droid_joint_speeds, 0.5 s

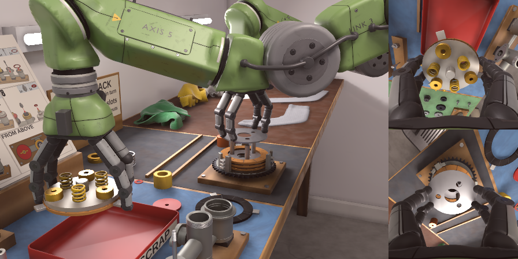R joints -26 -29 57 86 119 149 94, 373 -56 114, 1 0 -100, 63 78 0, 79, tips 19 -48 147, 18 47 147, -18 47 147, -18 -51 146. L joints 19 11 44 54 53 -139 40, 546 357 131, 0 0 -100, -100 -10 0, 102, tips 18 55 148, 18 -63 148, -18 -64 147, -18 68 148. Torso joints 790. Base. Camera 247 833 391, 25 -92 -29, -96 -26 -1

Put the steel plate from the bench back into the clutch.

[0.00, 0.02, -0.07, 0.02, 0.04, -0.05, 0.04, 0.49, 0.000, 0.000, 0.000, 0.000, 0.000, 0.000, 0.000, 0.000, 0.000, 0.000, 0.000, 0.000, 0.00, 0.00, 0.00, 0.00, 0.00, 0.00, 0.00, 0.31, 0.000, 0.000, 0.000, 0.000, 0.000, 0.000, 0.000, 0.000, 0.000, 0.000, -0.002, 0.000, 0.000, 0.000, 0.000, 0.000]
